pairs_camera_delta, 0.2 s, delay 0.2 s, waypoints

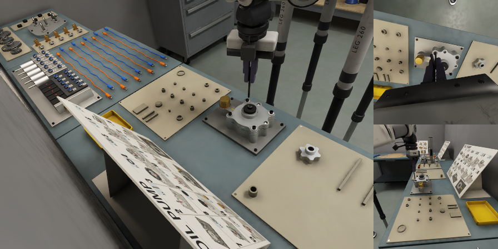R 170 -127 651, 14 69 71, 91 19 -36, 4. Base. Camera 527, -13 -69 -71

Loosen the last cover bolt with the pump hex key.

position x=+0 y=-1 z=+0 rotation rx=+0.2 ry=+1.1 rz=+1.0 grip=-4 | base forward=-1 left=+0 turn_left=+0.0
